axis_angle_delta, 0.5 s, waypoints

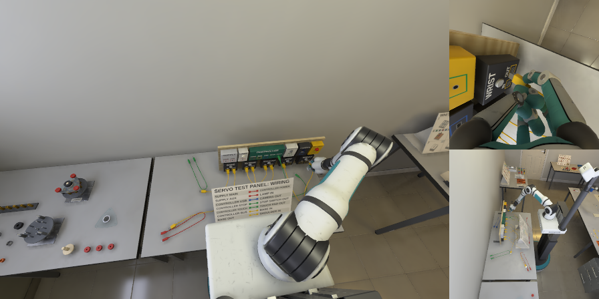R 524 -470 894, 49 -5 -87, -69 59 -43, 21, tips 0 32 86, 13 -8 145, -4 -10 125, -10 8 144, 18 6 102. Base. Camera 16 173 1875, 59 -9 -80, -14 -99 0

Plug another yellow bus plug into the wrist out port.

position: 0.3 0.2 -2.5; rotation: 0.37 0.51 0.78 1.9; gripper: 2.1; thumb: 0.0 -0.4 1.4; index: -1.7 1.0 -1.2; middle: -0.9 -0.8 -1.8; ring: 1.4 -1.2 -1.2; little: 0.2 0.1 -1.1
base: 0.0 0.0 0.0
